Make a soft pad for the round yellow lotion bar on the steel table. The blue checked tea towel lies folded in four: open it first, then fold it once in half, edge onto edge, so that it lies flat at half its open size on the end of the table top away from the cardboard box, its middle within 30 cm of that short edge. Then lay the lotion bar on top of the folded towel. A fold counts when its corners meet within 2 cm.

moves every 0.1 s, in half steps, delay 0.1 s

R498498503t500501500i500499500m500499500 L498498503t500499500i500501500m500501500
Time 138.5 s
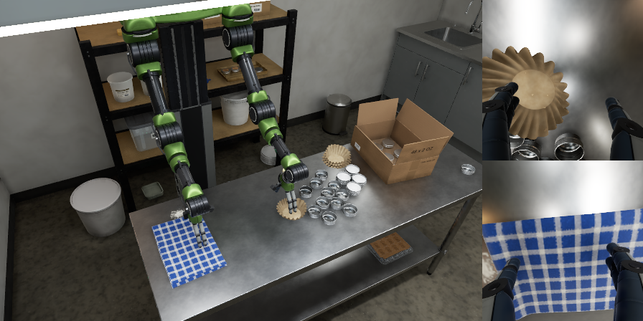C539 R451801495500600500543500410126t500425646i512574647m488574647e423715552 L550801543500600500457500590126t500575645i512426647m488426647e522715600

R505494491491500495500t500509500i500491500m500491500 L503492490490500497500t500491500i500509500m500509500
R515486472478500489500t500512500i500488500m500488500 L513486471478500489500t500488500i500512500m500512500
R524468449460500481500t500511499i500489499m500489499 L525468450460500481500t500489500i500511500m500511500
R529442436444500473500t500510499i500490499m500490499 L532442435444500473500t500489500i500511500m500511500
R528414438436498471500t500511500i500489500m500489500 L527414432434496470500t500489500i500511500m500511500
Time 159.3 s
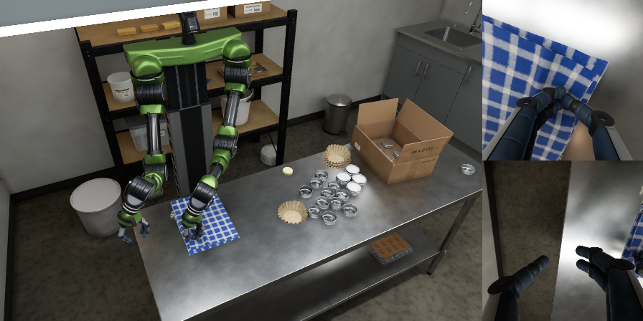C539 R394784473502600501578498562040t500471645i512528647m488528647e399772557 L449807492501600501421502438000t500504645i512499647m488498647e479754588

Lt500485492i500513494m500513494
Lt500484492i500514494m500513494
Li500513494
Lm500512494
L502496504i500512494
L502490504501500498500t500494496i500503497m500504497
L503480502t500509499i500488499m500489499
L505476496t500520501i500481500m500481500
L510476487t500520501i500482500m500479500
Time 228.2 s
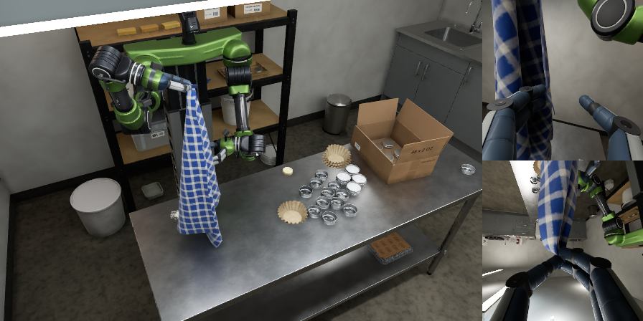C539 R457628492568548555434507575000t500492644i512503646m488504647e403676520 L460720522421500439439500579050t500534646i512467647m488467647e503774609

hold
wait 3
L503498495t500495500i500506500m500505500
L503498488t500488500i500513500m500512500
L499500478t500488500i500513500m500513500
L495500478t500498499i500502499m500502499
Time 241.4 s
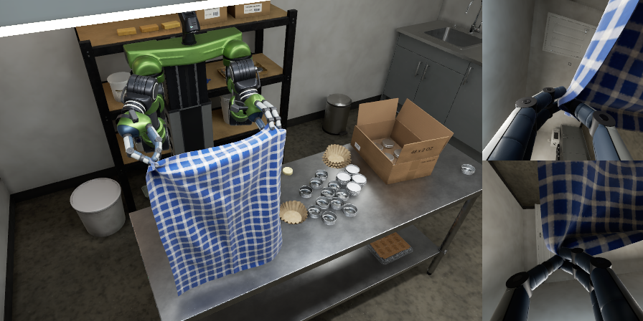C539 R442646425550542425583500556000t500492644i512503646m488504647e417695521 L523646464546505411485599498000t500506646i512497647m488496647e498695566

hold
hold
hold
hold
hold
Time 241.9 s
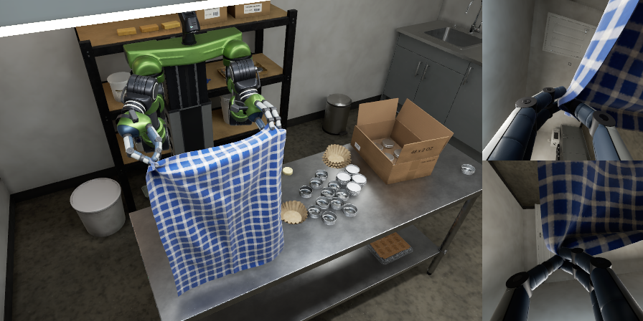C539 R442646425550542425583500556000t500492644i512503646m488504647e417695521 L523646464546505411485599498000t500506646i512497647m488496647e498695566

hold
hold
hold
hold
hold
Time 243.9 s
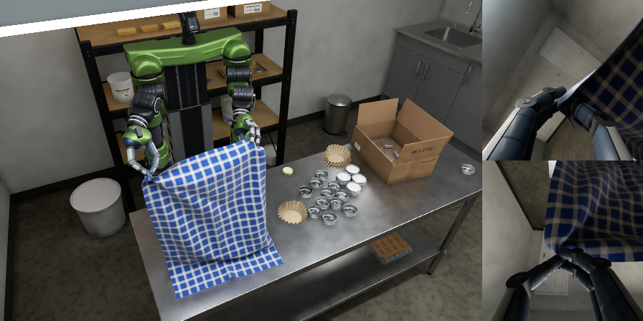C539 R426685458535564432582514555000t500492644i512503646m488504647e416734529 L507686497528502404447584486000t500506646i512497647m488496647e499751584

R454616608512506531500 L453618609503524537500
R455618610514506532500 L453618609504526535500
R455618610515508533500 L453618609506528536500
R454618608519510530500 L456618609515530537500
R455620606524512531500 L457618607525534536500
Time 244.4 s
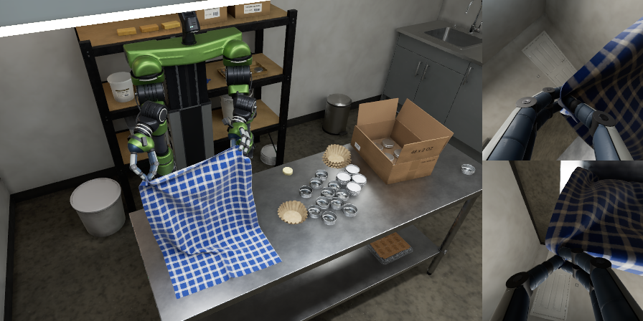C539 R416710479516576437580527553000t500492644i512503646m488504647e415756543 L497711519509511401427568500000t500506646i512497647m488496647e501773606

R456620604528514531500 L458618605531538537500
R456620604530514532500 L456618604533540538500
R454620603530514532500 L456620604535540539500
R454620603528516531500 L456620604533540538500
R454620603532514528500 L456620604530534532500
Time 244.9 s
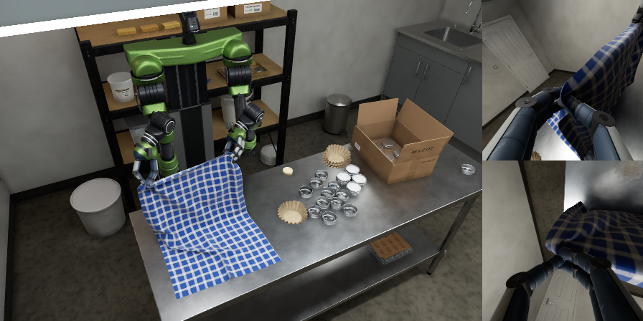C539 R406735500493587452579534551000t500492644i512503646m488504647e413774563 L487736540478530407416543534000t500506646i512497647m488496647e502784630

R453620602533514527500 L453618605528526524500
R453620602537512524500 L453620605526520518500
R453620602537512524500 L452620604526516515500
R453620602538512523500 L453620602524514514500
R454620600536512522500 L453618602525514513500
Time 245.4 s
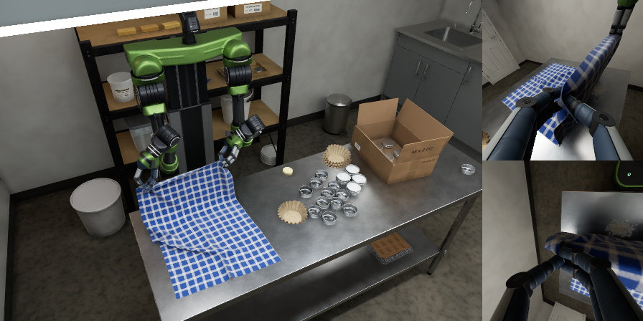C539 R396761521474593475577536553000t500493644i512503646m488504647e405786589 L477761561460542419418523552000t500506645i512497647m488496647e494790660

R454620600535512516500 L453620605524514503500
R451620601532510510500 L452620604525516494500
R450620603528508503500 L452618604525516482500
R450620603527506498500 L450618603526518476500
R450620603525504497500 L452616604525516473500
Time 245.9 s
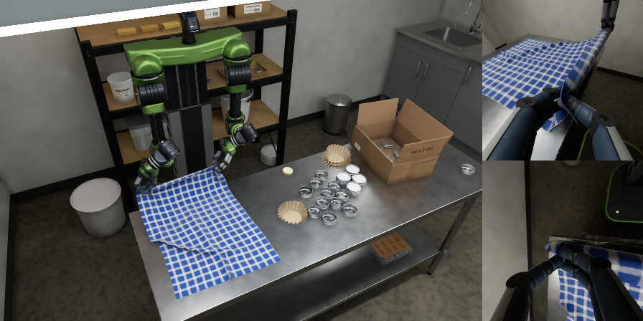C539 R386786542466594498578529555000t500492644i512503646m488504647e392790617 L467786582455557431425516564000t500506645i512497647m488496647e488786686

R452616599525504494500 L453614602525516473500
R459600587521504496500 L461598588523512477500
R468578569516502496500 L468576569519510481500
R481548543511502497500 L481546543512506488500
R490524520
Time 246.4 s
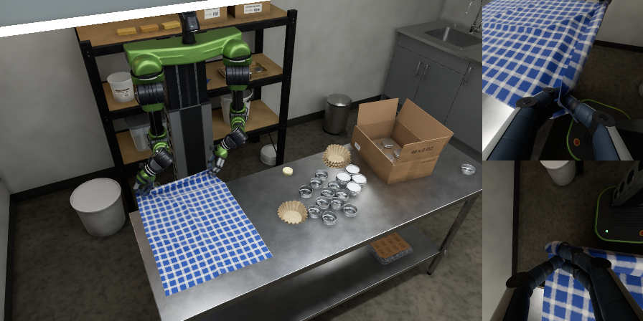C539 R378805559469594512580519557000t500492644i512503646m488504647e386785640 L459805599459573445433517572000t500506645i512497647m488496647e494781701

L497508505
R499502502
hold
hold
hold
hold
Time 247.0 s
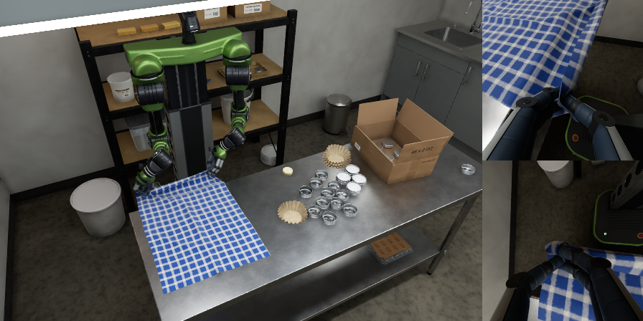C539 R377806560469594513580518556000t500492644i512503646m488504647e386785641 L458807599460574446433517573000t500506645i512497647m488496647e495780701

R498500496
L498500499
hold
hold
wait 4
R507480485496498502500 L509480485499496506500
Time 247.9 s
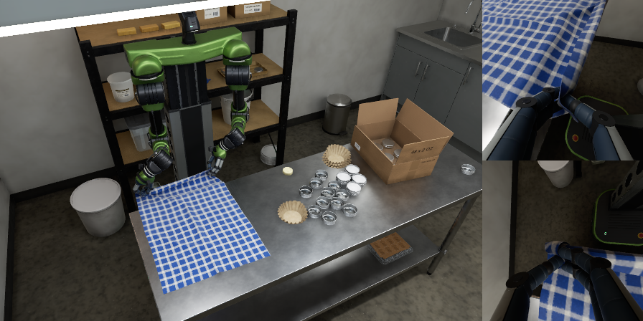C539 R377806560469594513580518556000t500492644i512503646m488504647e386785641 L458807599460574446433517573000t500506645i512497647m488496647e495780701

R517458468493496503500 L518456466497492512500
R528428445490494505500 L528428442495484520500
R537408427487492506500 L535408426493480526500
R542394415484492507500 L543396414493476531500
R544390412484492507500 L545390410495476532500
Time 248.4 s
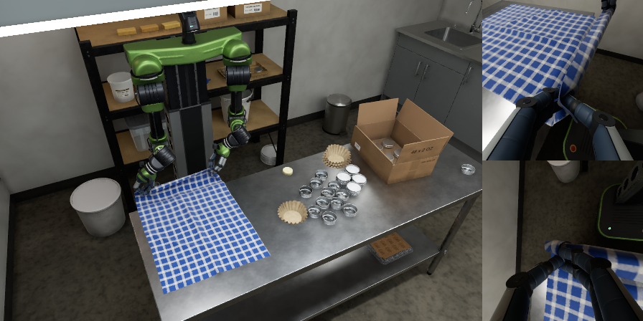C539 R382792548466594504577525558000t500492644i512503646m488504647e389789625 L463792588456566439424509564000t500506645i512497647m488496647e489785690

R544388412483492506500 L545390410495476527500
R543386414482490503500 L545388410497478521500
R542386415480490502500 L545386410499478518500
R542386415480488502500 L545386410501480514500
R543388414480488502500 L544386412503480511500
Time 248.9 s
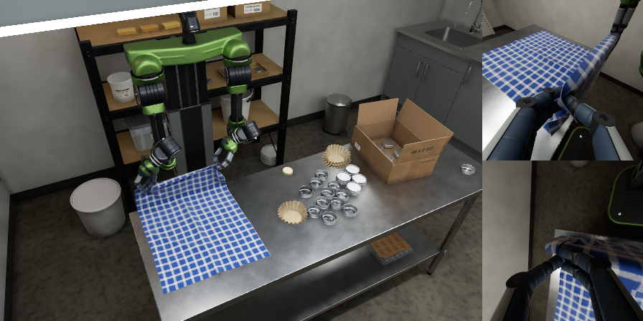C539 R392769530464593490572535559000t500493644i512503646m488504647e401788597 L473769568457558431414497551000t500505645i512497647m488496647e493790663

R541388413480488502500 L542386411502480508500
R542390411484490500500 L544388407502480504500
R544394407487494495500 L544394403504480500500
R547406398492496490500 L549406394505478499500
R551426388495496490500 L554424388507478497500
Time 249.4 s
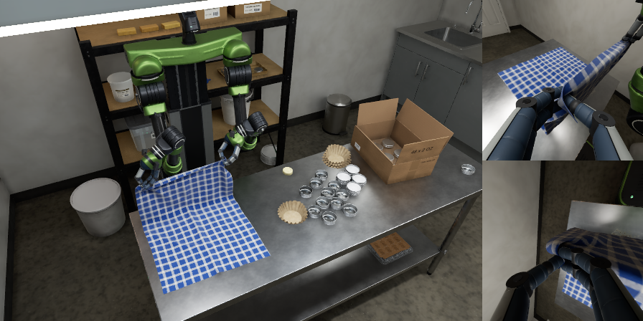C539 R401747510466592479570540560000t500493644i512503646m488504647e414778571 L483748548465559428408493539000t500506645i512497647m488496647e503785631

R554458379496494488500 L556458380506480494500
R555494377497496486500 L558492376508482491500
R554536383502498480500 L555534381513486487500
R549570392507502474500 L551568391518490483500
R543596402511502469500 L545594401520492479500
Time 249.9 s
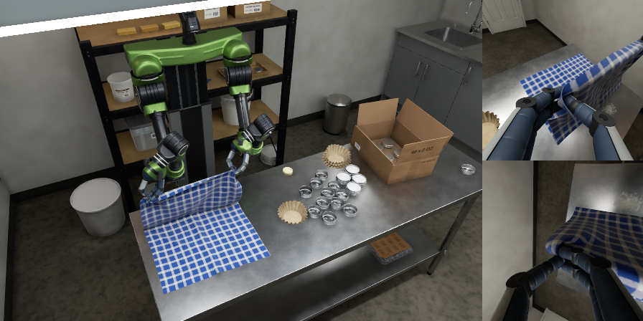C539 R413747485477595479573531561000t500493644i512503646m488504647e418768556 L495747523478567430404497528000t500506645i512497647m488496647e508775612

R539612412512504468500 L543610409521494477500
R537618415512504468500 L540618414519494476500
R537622419512504468500 L538620418519494476500
R537622419509504470500 L538622418517494480500
R536624421507504474500 L539622419516492481500
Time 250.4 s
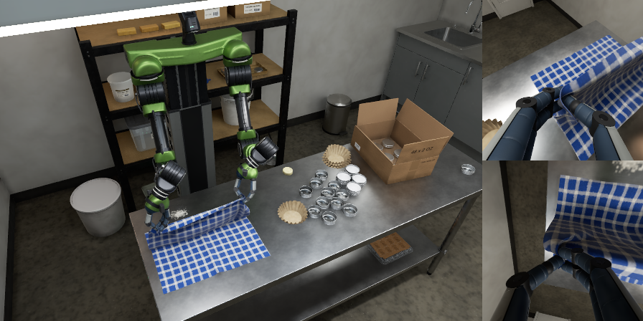C539 R422770467497599489579509561000t500492644i512503646m488504647e414765552 L504771504491579439403508524000t500506645i512497647m488496647e508771605

R538624420506504475500 L539624419513490482500
R536620424504504477500 L537620422512490484500
R532604435502502480500 L533604433510492487500
R525582450500502484500 L525582450507494488500
R516552473 L515552472
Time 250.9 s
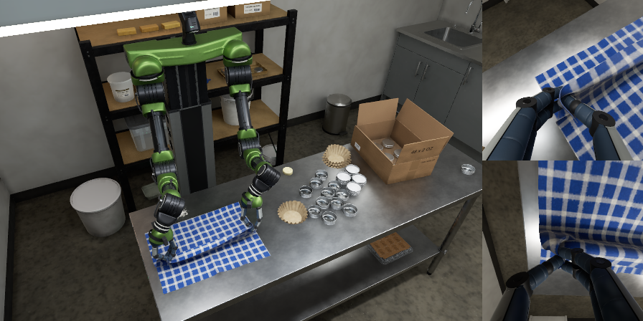C539 R428791452510599493580496560000t500492644i512503646m488504647e414761547 L511791489502584446403514519000t500506645i512497647m488496647e508765598

hold
hold
L501502503500500500500
hold
hold
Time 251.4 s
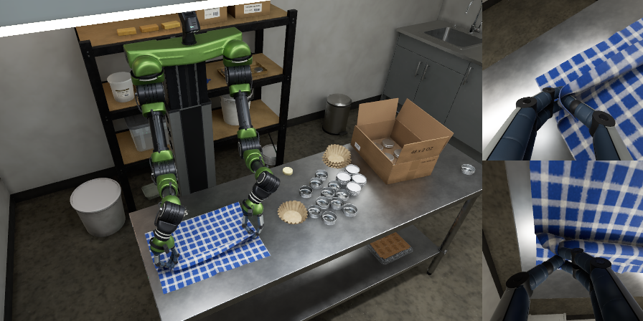C539 R430796450513599493580494559000t500492644i512503646m488504646e413760546 L512796487505585447403517518000t500506645i512497647m488496647e508763596

hold
hold
hold
L501496505
hold
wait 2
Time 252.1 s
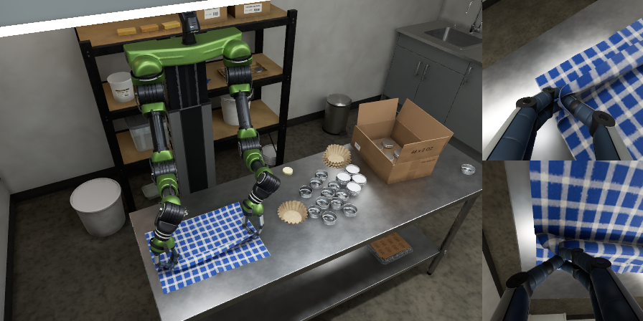C539 R430796450513599493580494559000t500492644i512503646m488504646e413760546 L512796487505585447403517518000t500506645i512497647m488496647e508763596

hold
R505504491 L506504494
R508510479 L509510485
R511520462 L515518474
R513526452 L518522466
R513530452 L519524465
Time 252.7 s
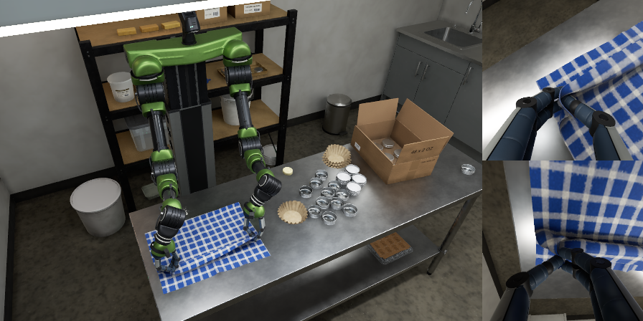C539 R432799444513599493580494559000t500492644i512503646m488504646e415755541 L514799483505585448403517518000t500506645i512497647m488496647e509760593

R512528456 L517524468
R510526464498500499500 L515524474
R510524471 L511522481
R508520479 L508518486
R505516487 L505514491
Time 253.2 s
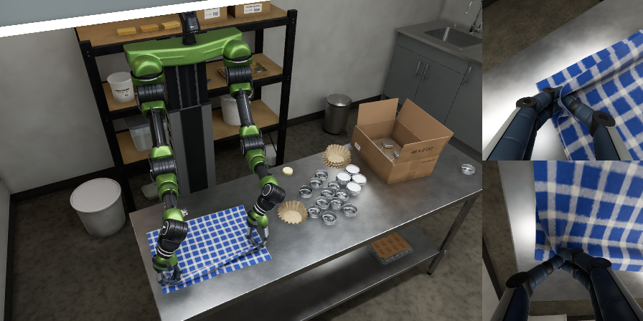C539 R434805436513599493580493559000t500492644i512503646m488504646e417743534 L517804477505585448403517518000t500506645i512497647m488496647e511753588

hold
R502504501
hold
hold
hold
hold
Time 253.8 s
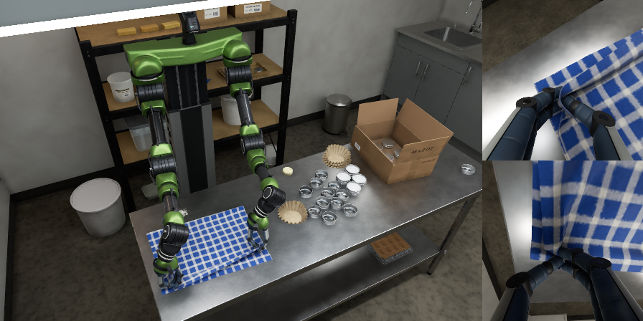C539 R435807435514599493580493559000t500492644i512503646m488504646e417741533 L518805476505585448403517518000t500506645i512497647m488496647e511752587

R497496510
R495496513
R491496518
R491496518
R493496515
hold
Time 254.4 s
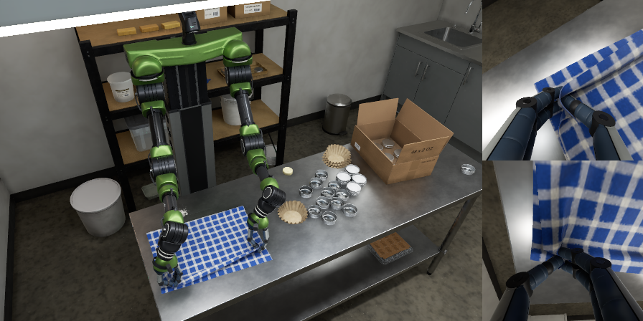C539 R433807437514599492580494559000t500492644i512503646m488504646e416746536 L518805476505585448403517518000t500506645i512497647m488496647e511752587

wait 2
R498498503
hold
Rt500509495i500493496m500491495 Lt500485492i500512494m500512494
R500498504t500499499i500504499m500502498 Lt500500497i500498497m500498497
Rt500488501i500515501m500515500 Lt500516500i500484499m500484499
Rt500484502i500519501m500519500 Lt500522501i500478500m500478500
